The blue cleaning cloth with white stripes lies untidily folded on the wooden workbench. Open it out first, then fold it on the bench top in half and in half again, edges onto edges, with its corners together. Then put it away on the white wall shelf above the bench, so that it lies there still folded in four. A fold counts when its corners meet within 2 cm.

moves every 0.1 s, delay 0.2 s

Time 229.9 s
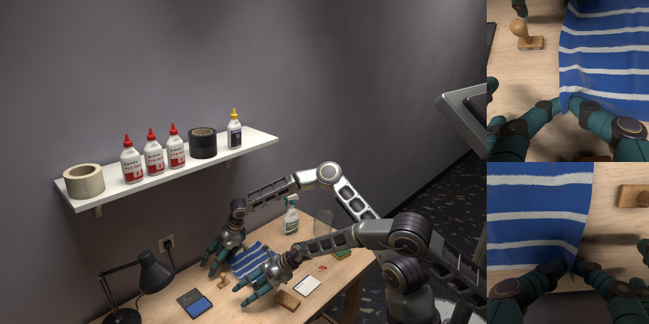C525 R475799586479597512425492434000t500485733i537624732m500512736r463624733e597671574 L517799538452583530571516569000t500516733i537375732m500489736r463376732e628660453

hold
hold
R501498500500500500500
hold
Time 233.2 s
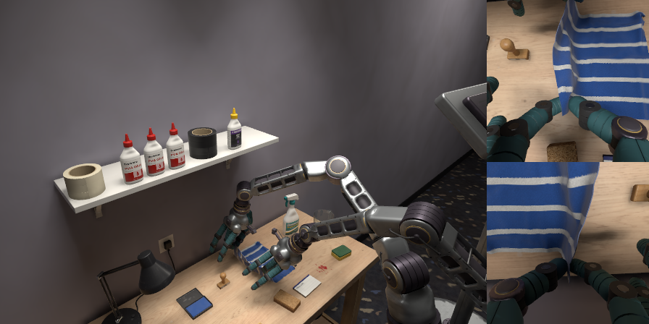C525 R487783597485598509425494434000t500485733i537624732m500512736r463624733e607664575 L530782549456584531572512568000t500516733i537375732m500489736r463376732e636651453

R514494511500500498500 L514493512
R506497504 L506496504
hold
hold
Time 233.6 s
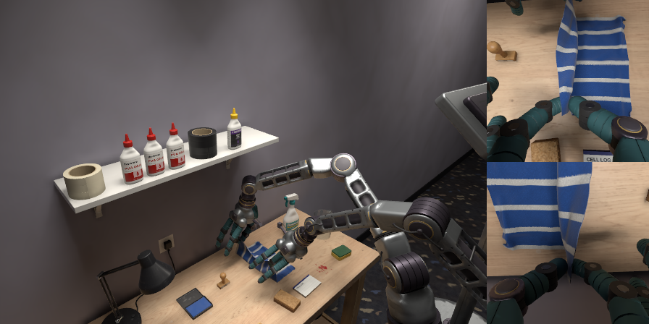C525 R494780603486599508425495434000t500485733i537624732m500512736r463624733e612662576 L537779555457585532573511568000t500516733i537375732m500489736r463376732e640649456

hold
L502498500501500500500
R503497500
R503496500 L501498499
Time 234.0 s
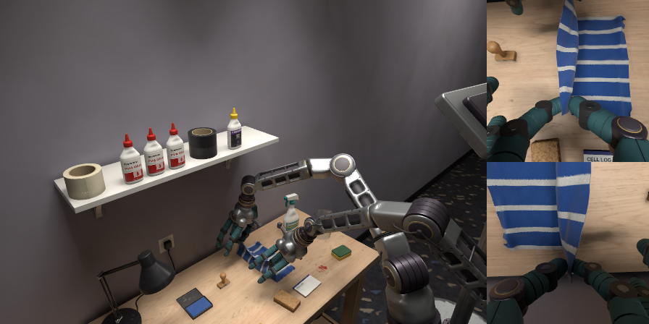C525 R494780603487599508425496434000t500485733i537624732m500512736r463624733e612662576 L537780555458585532573511567000t500516733i537375732m500489736r463376732e640649456

hold
R502498500
hold
hold
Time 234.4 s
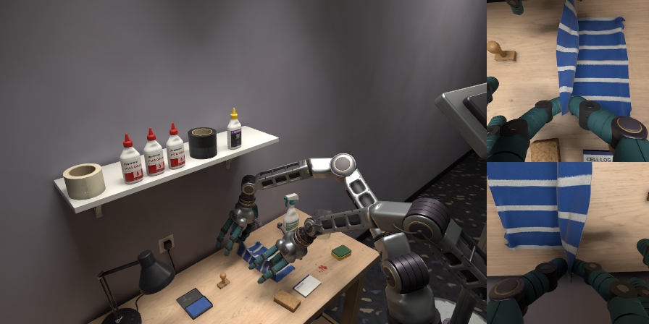C525 R494779603487599508425496434000t500485733i537624732m500512736r463624733e612662576 L537780555458585533573510568000t500516733i537375732m500489736r463376732e640649455

hold
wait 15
Le494506500
Le491507496
Le487509492
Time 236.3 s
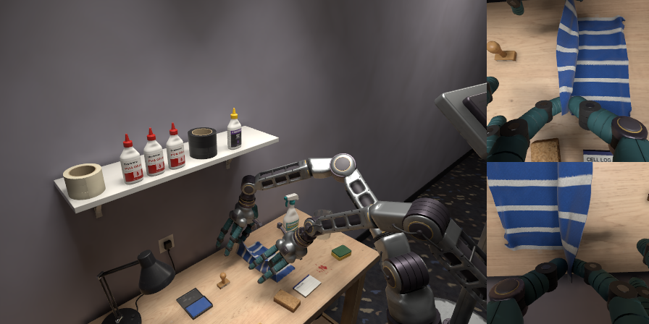C525 R495780603487599508425496434000t500485733i537624732m500512736r463624733e612662576 L537780555458585533573510568000t500516733i537375732m500489736r463376732e639649455

Le484510489
Le482511487
Le482512486
Le481514486
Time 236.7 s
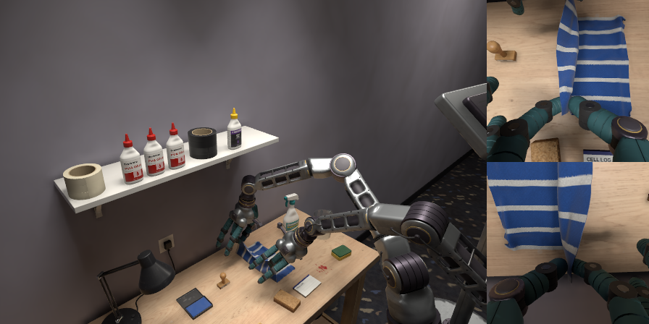C525 R495780603487599508425496434000t500485733i537624732m500512736r463624733e612662576 L537780555458585532573511568000t500516733i537375732m500489736r463376732e636650451

Le480516485
Le480517484
R504498502 L504499502500500500500e484515490
R513500510498500502500 L513502510499500501500e496508507
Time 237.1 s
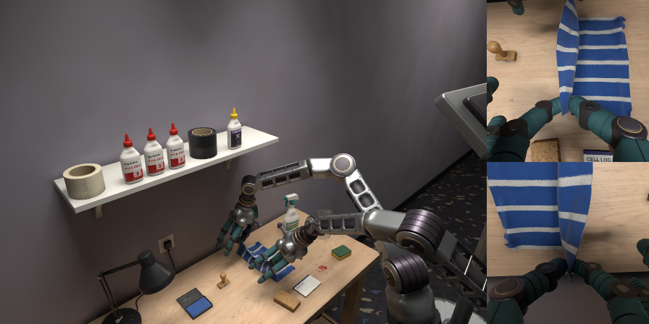C525 R495780603487599508425496434000t500485733i537624732m500512736r463624733e612662576 L537780555458585532573511568000t500516733i537375732m500489736r463376732e630653445

R523503518496500504500 L522505518499499503500e509500524
R528506523495500506500 L528508523498499504500e517497535
R527509522494499505500 L527509522497499504500
R526513522494499504500e525518519 L527514521497498505500
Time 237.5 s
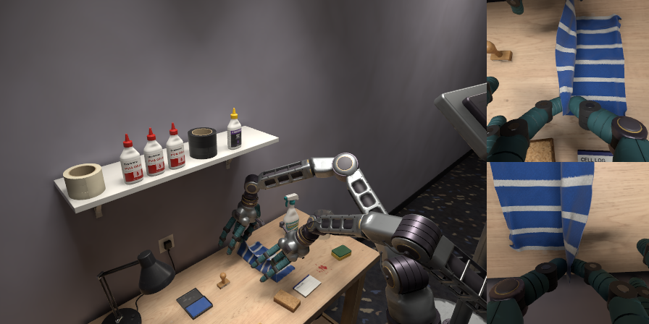C525 R499781606485599506425493434000t500485733i537624732m500512736r463624733e617662578 L541781559457584531572512568000t500515733i537375732m500489736r463376732e629655445

R525519523494500504500 L526518520497498505500
R524521521494500504500 L526521520497499505500
R520520517495500503500 L522520516496499505500
R516518513495500502500 L518519512496498504500e514514534
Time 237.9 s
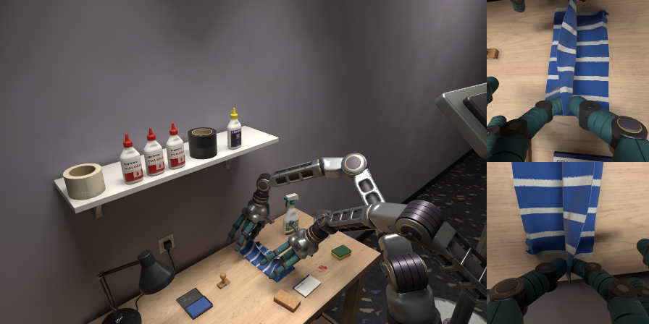C525 R509787616478598498427483434000t500485733i537624732m500512736r463624733e629666585 L551787567451583527570519569000t500515733i537375732m500489736r463376732e639653461

R512517509496500501500 L513516509497499503500e504516523
R508513505498500501500 L509513506498499502500e496516513
R504507502 L505508503e494513507
R503502501500500500500 L503503500e495509504
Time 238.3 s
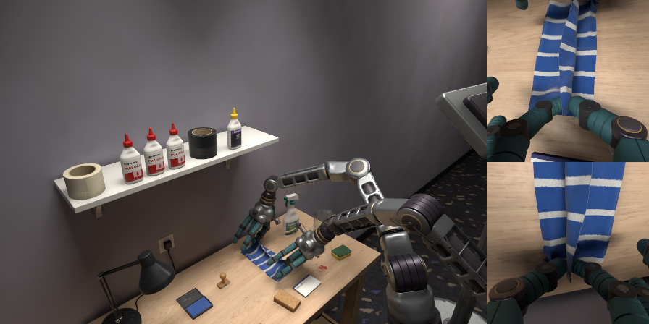C525 R516795622475596490428475436000t500485733i537624732m500512736r463624733e637676591 L558796573446581522567527569000t500515733i537375732m500489736r463376732e646656474

R502501500 L502502499
hold
R501499499
hold
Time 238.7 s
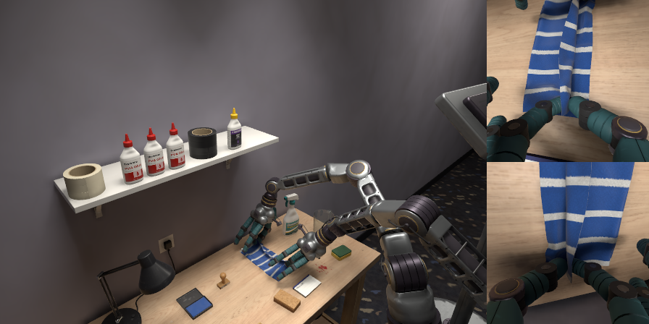C525 R517798623474596489428474436000t500485733i537624732m500512736r463624733e638678592 L559799574445581521567528569000t500515733i537375732m500489736r463376732e645659476

hold
hold
hold
R499498499
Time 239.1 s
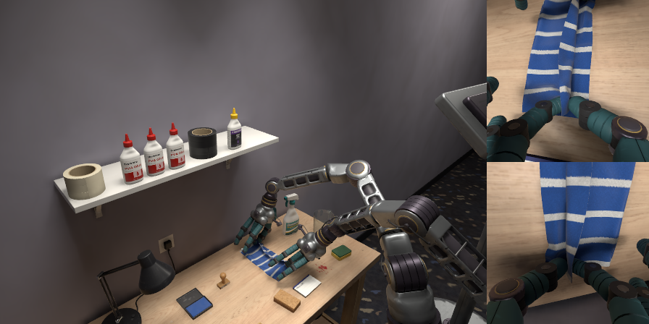C525 R517798623475596490428474436000t500485733i537624732m500512736r463624733e638678592 L559799574445581521567528569000t500515733i537375732m500489736r463376732e645659476

L500499498
hold
hold
hold
hold
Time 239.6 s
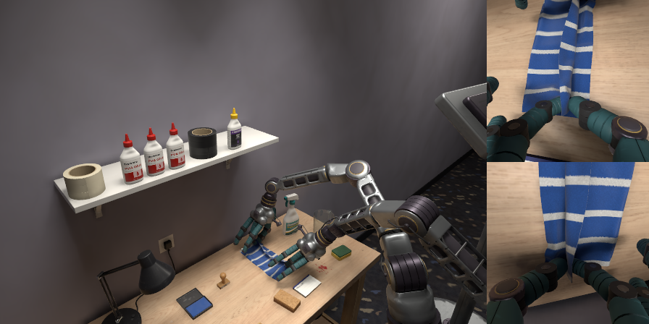C525 R517798623475596490428474436000t500485733i537624732m500512736r463624733e638678592 L559799574445581521567528569000t500515733i537375732m500489736r463376732e645659476

L501498499
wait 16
L501497499
R501497499t500506497i500509496m500490495r500509495 Lt500495497i500492496m500510494r500491496
Rt500496498i500522488m500502497r500525486 Lt500504499i500478488m500497497r500474486
Rt500489499i500528484m500511498r500530483 Lt500510499i500471483m500488498r500475486
Rt500488499i500525484m500513499r500526483 Lt500512500i500474483m500487499r500474483
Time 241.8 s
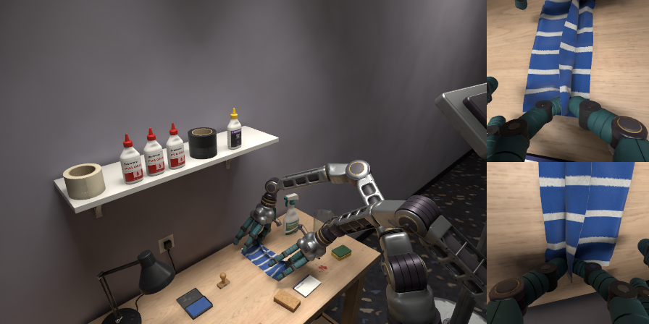C525 R517798623475596490428474436000t500485733i537629731m500512736r463628730e638678592 L559799574445581521567528569000t500515732i537372731m500489736r463372730e645658476

Rt500489501i500519486m500512501r500519485 Lt500510500i500480485m500488500r500480485
Rt500495501m500505501r500507493 Lt500505500i500488490m500495500
Rt500498500i500507494r500507494
Ri500505495r500507494
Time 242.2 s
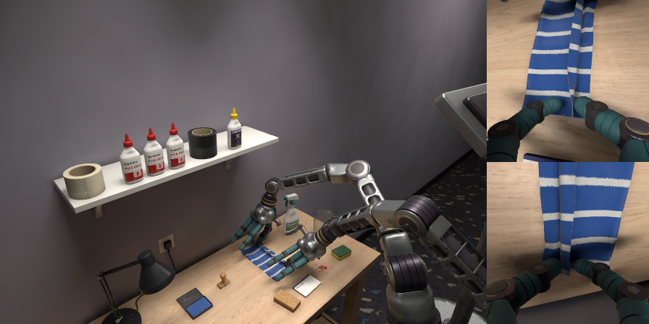C525 R517798623474596490428474436022t500474732i537658712m500524734r463656714e638678592 L559799574445581521567528569022t500526732i537340711m500476734r463340710e645658476

Rr500510491
Ri500502498r500506494
Rr500504496
Rr500504496
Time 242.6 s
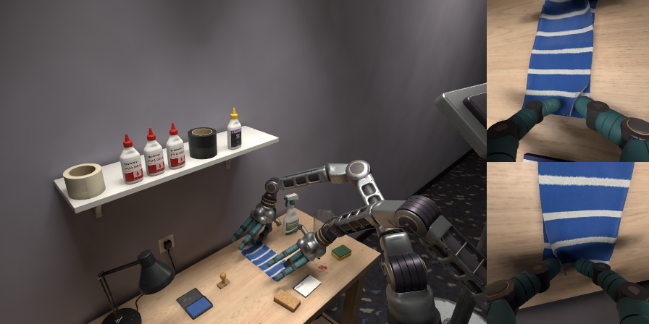C525 R517798623475596490428474436023t500473732i537663707m500525735r463662709e638678592 L559799574445581521567528569023t500527732i537336707m500476734r463336707e645658476

hold
R502498501501500500500 L502498501
R506498504503500498500 L507498505502501498500
R510498507504500496500r500505495 L513499509504502497500
R511498508505500496500 L514498510505502496500
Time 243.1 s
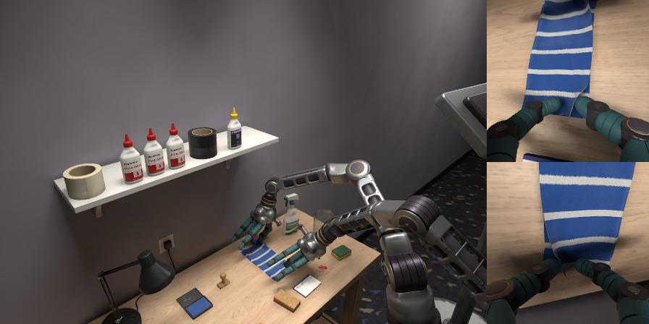C525 R517798623475596491428475436023t500473732i537664706m500525735r463661710e638678592 L560799575445581521567527569023t500527732i537336707m500476734r463336707e645659476

R512499508505501496500 L515497510505502496500
R512499508506501495500 L512491509504502496500
R510495507505500495500 L509485506503502497500
R508488504503500497500 L505476503502501498500
